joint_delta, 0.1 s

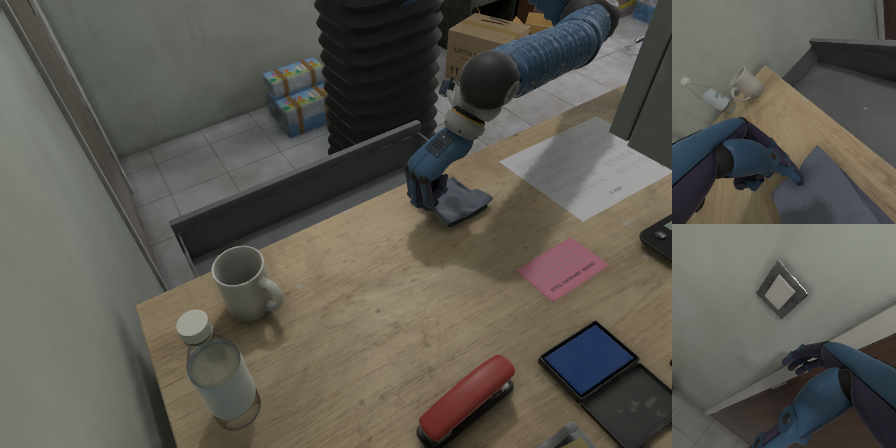R joints 101 16 -87 80 -115 82 -114, 844 87 516, 0 0 -100, 100 0 0, 116, tips 15 -27 139, 23 111 142, 6 111 142, -11 112 137. L joints -28 57 44 96 72 -70 -18, 439 859 185, -6 0 -100, -100 0 6, 0, tips 17 -32 144, 15 -47 143, 7 -36 78, -9 -32 66. Torso joints 456. Camera 849 1355 777, -29 -65 -71, -87 48 -9

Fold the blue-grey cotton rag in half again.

L502517505501504480513501t500485499i502515493m500500496r500499497
